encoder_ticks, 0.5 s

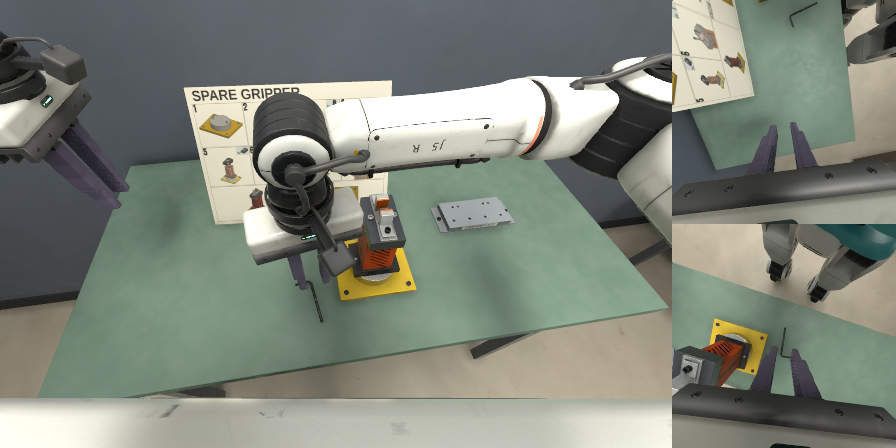R joints 88 8 -91 107 -92 90 81, 332 36 951, 0 0 -100, -31 95 0, 26. L joints 126 63 -123 104 -75 86 130, 435 348 1033, 0 0 -100, -100 -6 0, 24. Torso joints 400. Base. Head 0 54. Camera 143 0 1359, 58 0 -81, 0 -100 0
3047,2135,1016,3260,1000,3070,2970,26,3484,2766,646,3236,1196,3027,3524,24,400,0,0,2048,2049,2667

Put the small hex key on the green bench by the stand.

done
